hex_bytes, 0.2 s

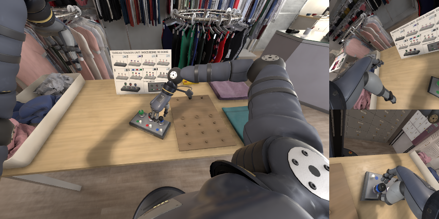R -18 457 359, 1 100 0, -75 0 -67, 34, tips 15 22 124, 24 71 125, 7 71 125, -10 40 66, -21 39 60. L -305 169 391, 0 100 0, 47 0 -88, 96, tips 15 12 123, 21 -106 124, 4 -106 125, -13 -107 122, -28 -104 102. Base. Camera 547, 0 74 67, 100 0 0

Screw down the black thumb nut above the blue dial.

7FD7FF8018057F430AA63800800800800800800800800800800800800800800800800800800800800800000800800800800800800800800800800800800800800800800800800
